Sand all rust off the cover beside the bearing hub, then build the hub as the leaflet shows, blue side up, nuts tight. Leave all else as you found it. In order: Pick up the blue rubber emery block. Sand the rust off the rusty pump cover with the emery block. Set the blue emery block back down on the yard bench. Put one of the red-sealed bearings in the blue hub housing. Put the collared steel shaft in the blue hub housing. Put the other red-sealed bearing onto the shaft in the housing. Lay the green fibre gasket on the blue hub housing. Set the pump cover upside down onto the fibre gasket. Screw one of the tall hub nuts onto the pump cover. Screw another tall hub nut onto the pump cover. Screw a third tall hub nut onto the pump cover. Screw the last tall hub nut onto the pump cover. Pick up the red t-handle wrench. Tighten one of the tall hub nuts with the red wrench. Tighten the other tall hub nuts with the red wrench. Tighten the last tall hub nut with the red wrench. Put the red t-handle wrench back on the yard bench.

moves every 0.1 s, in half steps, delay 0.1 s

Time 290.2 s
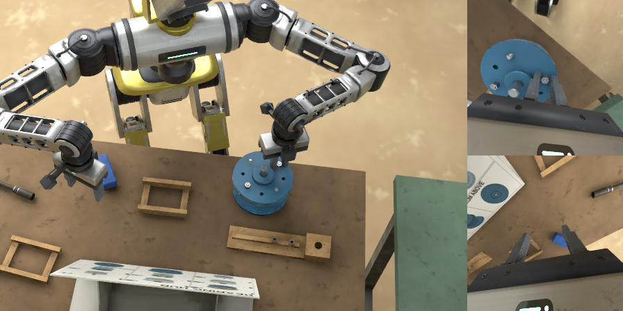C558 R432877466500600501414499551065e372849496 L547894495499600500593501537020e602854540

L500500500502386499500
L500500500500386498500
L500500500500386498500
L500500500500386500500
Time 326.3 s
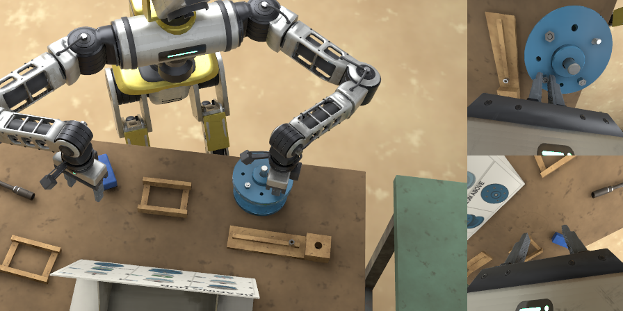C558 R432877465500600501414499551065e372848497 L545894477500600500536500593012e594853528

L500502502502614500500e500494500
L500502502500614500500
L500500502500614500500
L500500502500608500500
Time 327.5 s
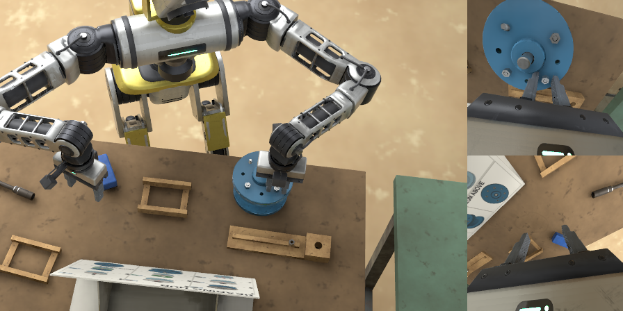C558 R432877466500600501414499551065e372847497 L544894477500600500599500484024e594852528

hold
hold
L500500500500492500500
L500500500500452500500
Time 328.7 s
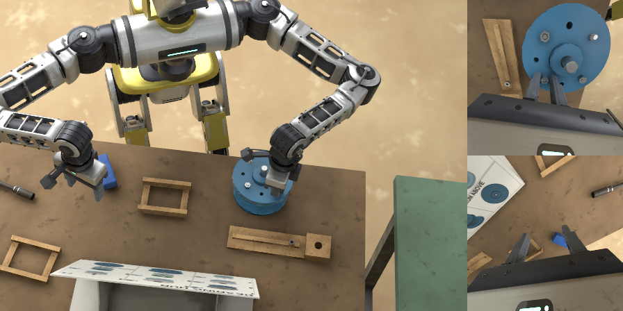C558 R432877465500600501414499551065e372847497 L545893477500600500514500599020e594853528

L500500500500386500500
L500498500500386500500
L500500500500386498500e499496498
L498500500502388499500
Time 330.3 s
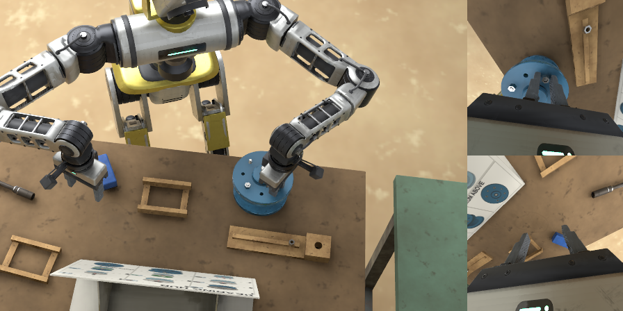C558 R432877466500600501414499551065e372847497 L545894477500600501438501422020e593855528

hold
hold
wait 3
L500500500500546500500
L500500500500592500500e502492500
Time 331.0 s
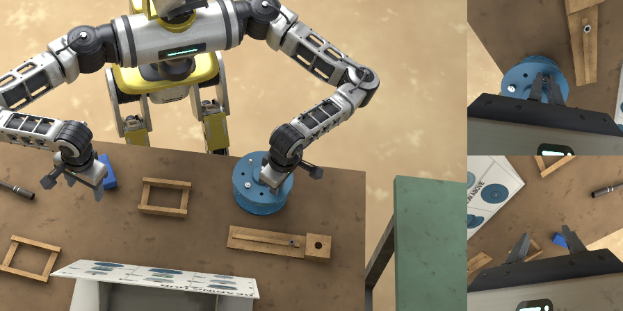C558 R432877465500600501414499551065e372847497 L545894477500600501437501422012e593855528

L500500500500612500500
L500500500500614500500
L500500500500614500500
L500502500500614500500
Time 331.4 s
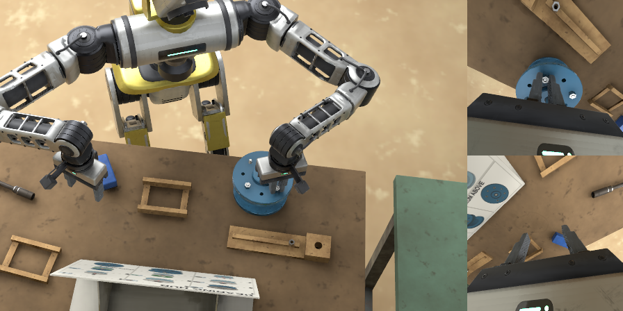C558 R432877466500600501414499551065e372847497 L545894477500600501401500485012e593854528

L498502500500614502500e500494500
L499502498500614502500
L498502500500614500500
L498500500500614500500
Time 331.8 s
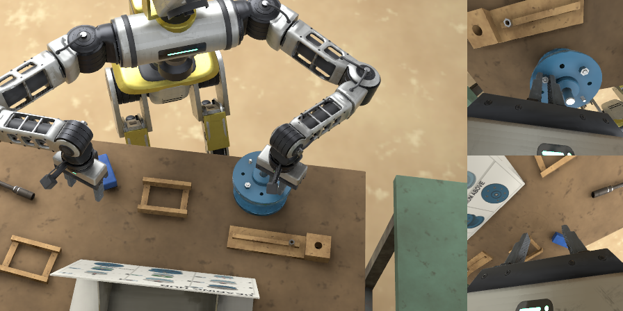C558 R432877466500600501414499551065e372846497 L545894477500600500423500564012e594853528

L498502500500614502500
L498502500500614502500
L498502501500614502500
L498502501500614500500e502492500
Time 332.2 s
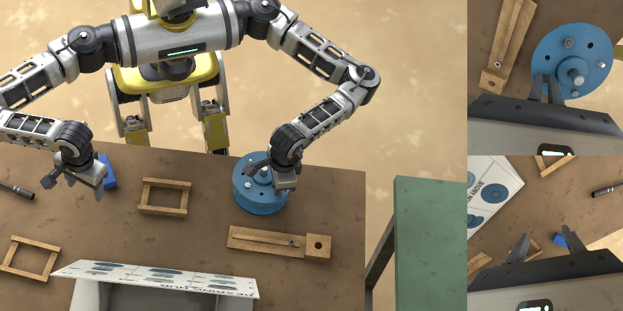C558 R432877466500600501414499551065e372847497 L545894477500600500496500600012e594853528

L498502501500614500500
L498502501500614500500
L498502501500616500500
L498502501502616500500
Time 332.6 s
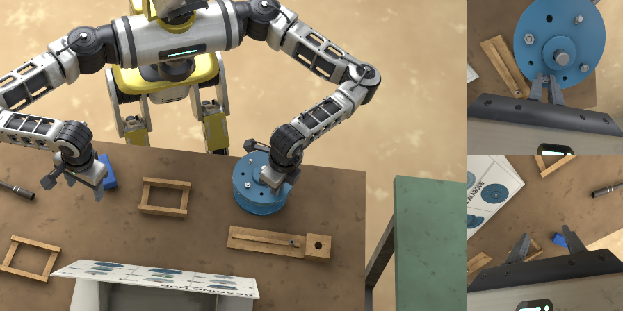C558 R432877465500600501414499551065e372847497 L545894477500600500571500570012e594852528

L498502501502614500500
L498502501500606500500
L500502502500568500500e503494503
hold
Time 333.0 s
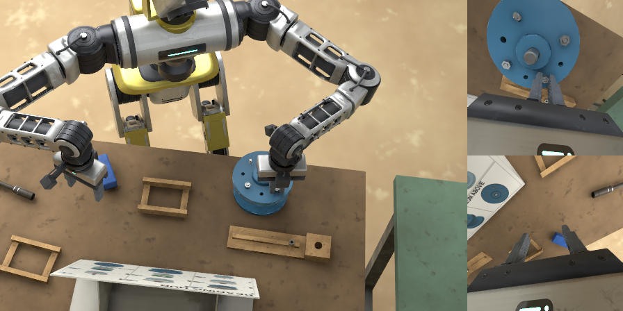C558 R432877465500600501414499551065e372847497 L544894477500600500599500489012e594852528

hold
hold
hold
L500502502502500500514
L500502502502500500508
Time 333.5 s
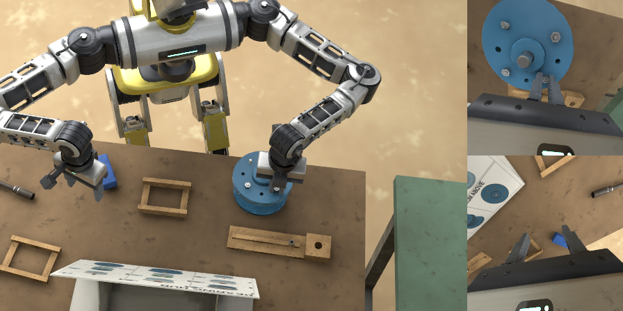C558 R432877465500600501414499551065e372847497 L544894477500600500599500485012e594852528

hold
hold
hold
hold
L500498500500474500500
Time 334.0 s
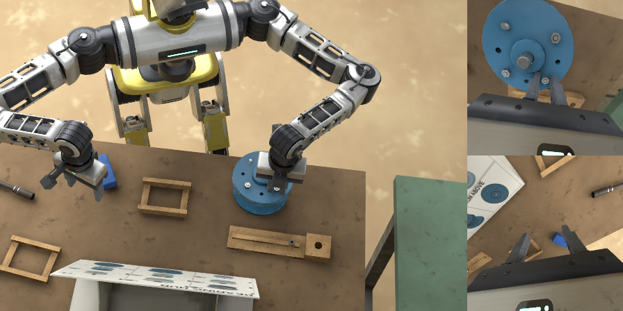C558 R432877466500600501414499551065e372847497 L544894477500600501599500485020e594852528

L500498500500430500500
L500500500500400500500
L500502500500388500500
L500500500500386500500
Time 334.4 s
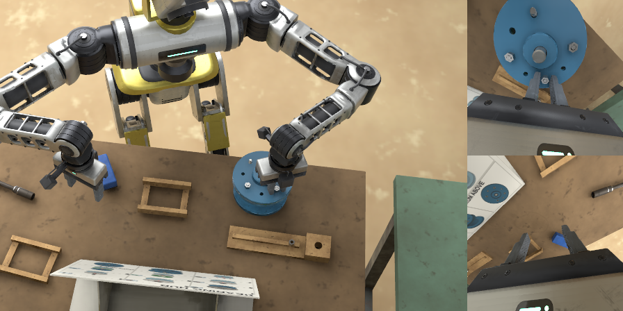C558 R432877466500600501414499551065e372847497 L544894477499600500588500547020e594853528

L500500500500386498500e500496500
L500500500500386498500
L500500500500386500500
L500500500500386500500
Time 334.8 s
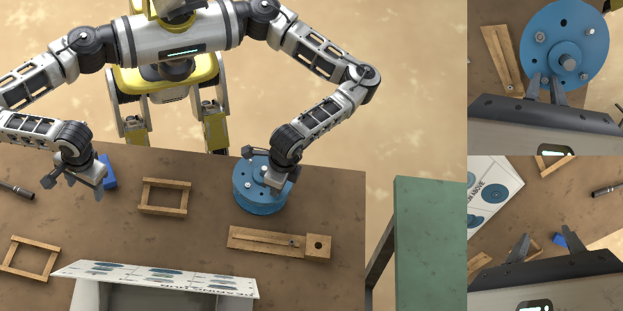C558 R432877466500600501414499551065e372847497 L545894477500600500524500597020e594853528

L500500500500386500500
L500500500500386500500
L500500500500386498500e500496500
L500500500500386498500
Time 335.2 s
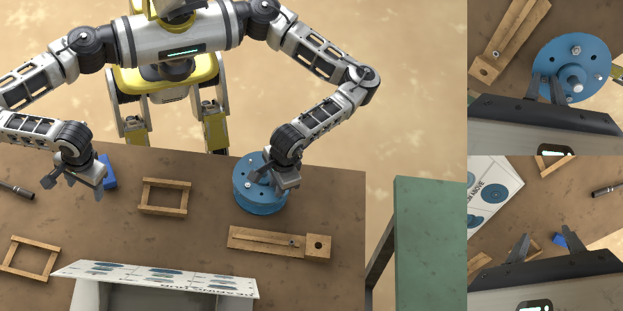C558 R432877466500600501414499551065e372847497 L545894477500600500453500588020e594854528

L500500500500386500500
L500500500500386500500
L500500500500386500500
L500500500500388500500e502498500
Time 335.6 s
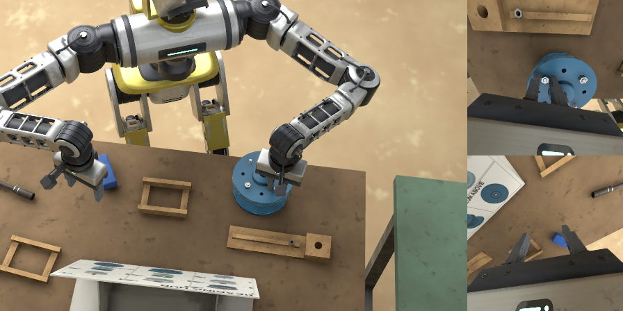C558 R432877466500600501414499551065e372846497 L545894477501600500401501514020e593854528

L500500500500388500500
L500500500500386500500
L500500500500386500500
L500500500500410500500
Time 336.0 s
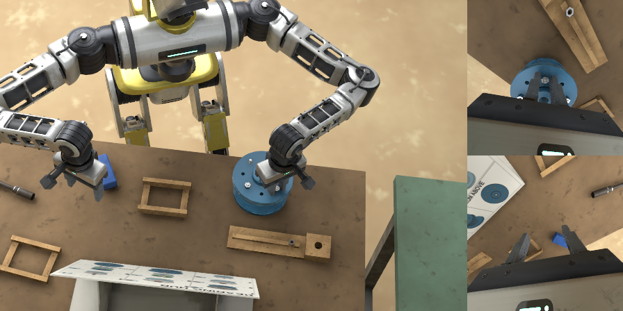C558 R432877466500600501414499551065e372847497 L545894477500600500417501444020e593854528

L500500500500456500500
L500500500500488502500
hold
L500500500500500500500
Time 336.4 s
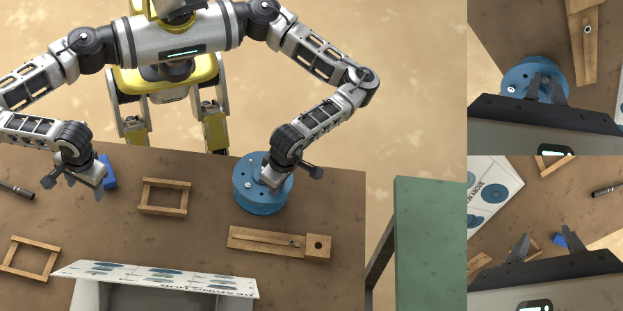C558 R432877466500600501414499551065e372847497 L545894477500600500438500422020e593855528

hold
L500500500500500500480
hold
hold
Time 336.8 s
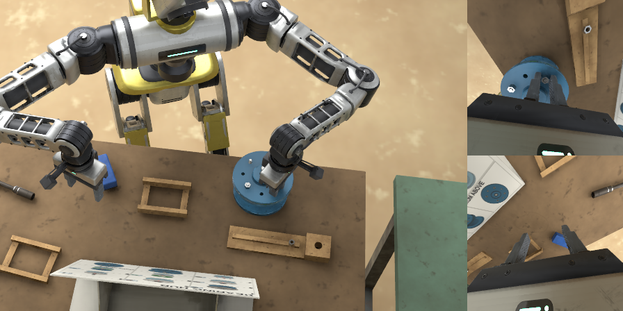C558 R432877465500600501414499551065e372847497 L545894477500600500438500422012e593855528

hold
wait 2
L500500500500544500500
L500500500500588500500e500492500
L500500500500606500500
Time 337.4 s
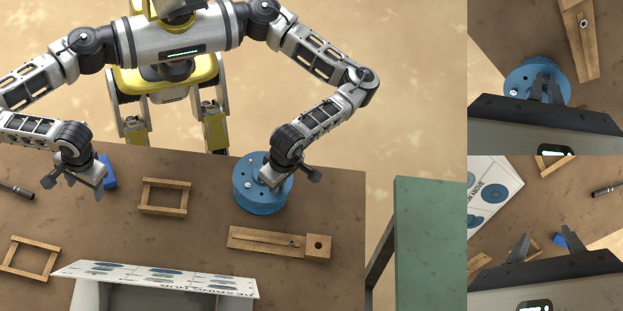C558 R432877465500600501414499551065e372847497 L545894477500600500422500437012e593855528

L500500500500606500500
L500500500500606500500
L500500500500606500500
L500500500500608500500
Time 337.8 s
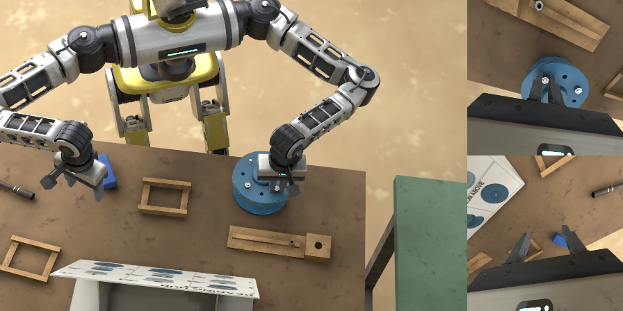C558 R432877466500600501414499551065e372847497 L545894477500600500400500510012e593854528

L500500500500608500500e502492500
L500500500500606500500
L500500500500606500500
L498500501500606500500
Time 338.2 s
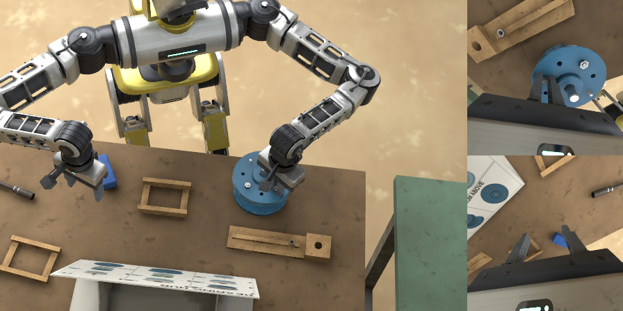C558 R432877466500600501414499551065e372847497 L545894477500600500445500583012e594853528

L498500501500606500500
L498500500500608502500
L498500500500608502500e500494500
L498500500500606502500
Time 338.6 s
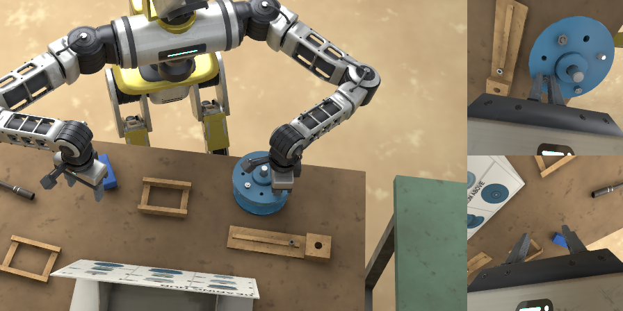C558 R432877466500600501414499551065e372847497 L545894477500600500510500599012e594853528

L498500500500606500500
L498500500500608500500
L498500501500608500500
L498500501500608500500
